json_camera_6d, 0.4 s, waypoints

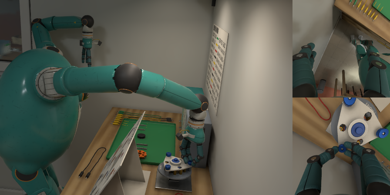R 173 244 1194, -7 95 31, -56 -30 77, 12, tips 0 -15 145, 12 14 147, -12 14 146. L -340 -197 1788, -7 95 31, 34 32 -88, 126, tips 0 75 145, 12 -74 147, -12 -74 147. Base. Camera 691, 7 -95 -31
{"right": {"position": [0.173, 0.244, 1.194], "rotation": [-0.826, 0.122, -0.551, -0.560, -0.295, 0.774], "gripper": 0.012, "thumb": [0.000, -0.015, 0.145], "index": [0.012, 0.014, 0.147], "middle": [-0.012, 0.014, 0.146]}, "left": {"position": [-0.340, -0.197, 1.788], "rotation": [0.937, -0.050, 0.346, 0.344, 0.317, -0.884], "gripper": 0.126, "thumb": [0.000, 0.075, 0.145], "index": [0.012, -0.074, 0.147], "middle": [-0.012, -0.074, 0.147]}, "base": [0.000, 0.000, 0.000]}

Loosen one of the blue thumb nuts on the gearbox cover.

{"right": {"position": [0.174, 0.242, 1.196], "rotation": [-0.050, 0.307, -0.950, -0.996, -0.082, 0.026], "gripper": 0.000, "thumb": [0.000, -0.004, 0.141], "index": [0.012, 0.006, 0.144], "middle": [-0.012, 0.007, 0.144]}, "left": {"position": [-0.340, -0.197, 1.788], "rotation": [0.937, -0.050, 0.346, 0.344, 0.317, -0.884], "gripper": 0.126, "thumb": [0.000, 0.075, 0.145], "index": [0.012, -0.074, 0.147], "middle": [-0.012, -0.074, 0.147]}, "base": [0.000, 0.000, 0.000]}
